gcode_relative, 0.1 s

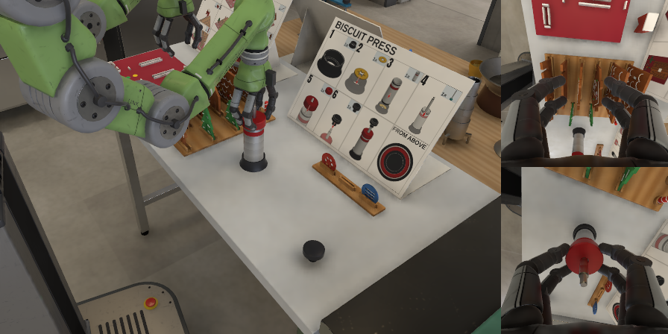R 471 35 140, 0 0 -100, 86 51 0, 40, tips 19 -28 146, 18 28 146, -18 27 146, -18 -28 146. L 397 383 184, 0 0 -100, 97 26 0, 57, tips 19 37 147, 18 -36 146, -18 -36 147, -18 37 146. Base. Camera 116 -767 735, 30 70 -65, 92 -40 0

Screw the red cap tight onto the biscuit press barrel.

T1 G91 G1 X-0.2 Y0.3 Z-1.4 A0.0 B0.0 C0.0 S24.7
T2 G91 G1 X0.0 Y0.0 Z0.0 A0.0 B0.0 C0.0 S57.0
